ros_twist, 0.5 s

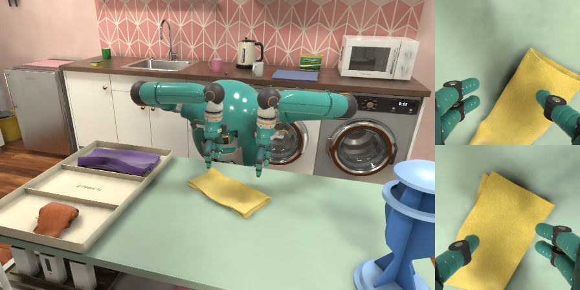R 472 65 903, 2 -1 -100, -100 1 -2, 64, tips 0 -41 146, 12 40 146, -12 40 146. L 476 238 901, 5 -3 -100, 100 -2 5, 65, tips 0 42 146, 12 -40 147, -12 -40 147. Base. Camera 1433 367 1408, -88 -26 -41, -29 96 1

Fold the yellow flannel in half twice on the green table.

right_twist: {linear: {x: 0.065, y: 0.023, z: 0.001}, angular: {x: 0.02, y: 0.05, z: 0.63}}
right_gripper: {position: 0.064}
right_thumb: {thumb_x: 0.000, thumb_y: 0.000, thumb_z: 0.000}
right_index: {index_x: 0.000, index_y: 0.000, index_z: 0.000}
right_middle: {middle_x: 0.000, middle_y: 0.000, middle_z: 0.000}
left_twist: {linear: {x: -0.026, y: -0.045, z: 0.003}, angular: {x: -0.02, y: 0.03, z: 0.62}}
left_gripper: {position: 0.065}
left_thumb: {thumb_x: 0.000, thumb_y: 0.000, thumb_z: 0.000}
left_index: {index_x: 0.000, index_y: 0.000, index_z: 0.000}
left_middle: {middle_x: 0.000, middle_y: 0.000, middle_z: 0.000}
cmd_vel: {linear: {x: 0.000, y: 0.000}, angular: {z: 0.000}}
